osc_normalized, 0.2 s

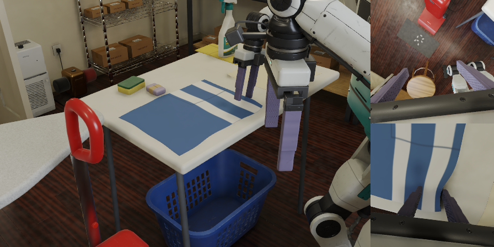R 400 -332 32, 15 13 -98, -70 -68 -20, 54. L 419 336 282, 0 0 -100, 0 -100 0, 128. Camera 561 944 687, 3 -86 -51, -100 -2 -3

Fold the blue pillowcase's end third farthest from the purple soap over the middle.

[0.022, 0.023, 0.065, 0.132, -0.139, 0.000, 0.16, 0.000, -0.001, 0.000, 0.000, 0.000, 0.000, -1.00]
